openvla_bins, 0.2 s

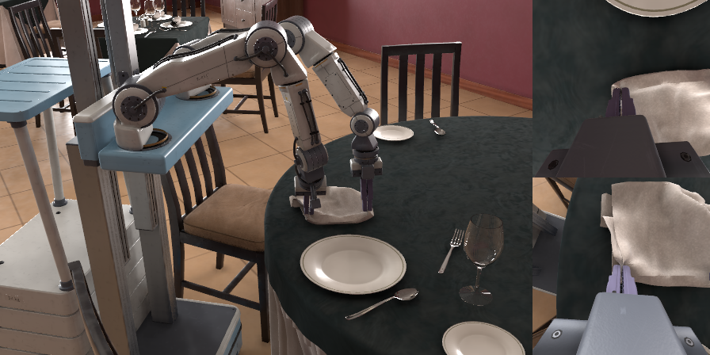R 119 90 1632, 3 59 81, 100 -3 -2, 3. L 280 80 1634, 9 92 38, -100 8 5, 2. Camera 839, -4 -90 -44

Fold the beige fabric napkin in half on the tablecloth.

128 141 118 129 128 128 95 128 141 118 134 128 128 95
